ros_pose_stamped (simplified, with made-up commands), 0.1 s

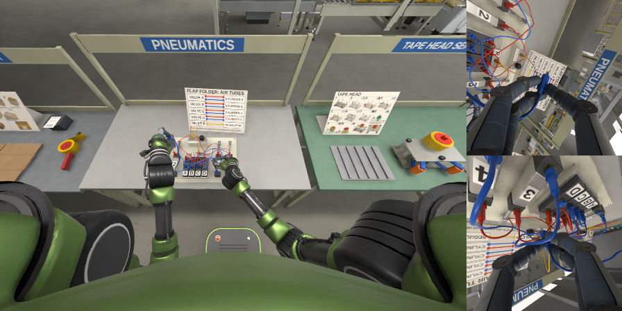R 522 93 156, 54 62 -57, -70 70 10, 2, tips 0 -8 144, 12 10 146, -12 12 147. L 513 286 383, 81 12 -58, 53 29 80, 0, tips 0 9 144, 12 -13 147, -12 -2 144. Base. Head 0 60. Camera 98 1 937, 50 0 -87, 0 -100 0
right_pose: {position: {x: 0.5222, y: 0.0929, z: 0.1556}, orientation: {x: -0.319, y: 0.828, z: 0.217, w: 0.407}}
right_gripper: {position: 0.0016}
right_thumb: {thumb_x: 0.0000, thumb_y: -0.0077, thumb_z: 0.1439}
right_index: {index_x: 0.0115, index_y: 0.0099, index_z: 0.1463}
right_middle: {middle_x: -0.0115, middle_y: 0.0122, middle_z: 0.1467}
left_pose: {position: {x: 0.5131, y: 0.2858, z: 0.3829}, orientation: {x: 0.508, y: 0.729, z: 0.314, w: 0.335}}
left_gripper: {position: 0.0000}
left_thumb: {thumb_x: 0.0000, thumb_y: 0.0086, thumb_z: 0.1437}
left_index: {index_x: 0.0115, index_y: -0.0134, index_z: 0.1468}
left_middle: {middle_x: -0.0115, middle_y: -0.0015, middle_z: 0.1439}
base: {forward: 0.0000, left: 0.0000, turn_left: 0.000}
head: {pan: 0.002, tilt: 1.046}

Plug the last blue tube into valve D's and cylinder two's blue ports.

right_pose: {position: {x: 0.5210, y: 0.0747, z: 0.1661}, orientation: {x: -0.296, y: 0.812, z: 0.208, w: 0.457}}
right_gripper: {position: 0.0000}
right_thumb: {thumb_x: 0.0000, thumb_y: 0.0070, thumb_z: 0.1370}
right_index: {index_x: 0.0115, index_y: -0.0019, index_z: 0.1412}
right_middle: {middle_x: -0.0115, middle_y: -0.0015, middle_z: 0.1412}
left_pose: {position: {x: 0.5200, y: 0.2372, z: 0.4495}, orientation: {x: 0.555, y: 0.624, z: 0.430, w: 0.344}}
left_thumb: {thumb_x: 0.0000, thumb_y: -0.0042, thumb_z: 0.1373}
left_index: {index_x: 0.0115, index_y: 0.0009, index_z: 0.1407}
left_middle: {middle_x: -0.0115, middle_y: 0.0045, middle_z: 0.1411}
base: {forward: -0.0002, left: 0.0000, turn_left: 0.000}
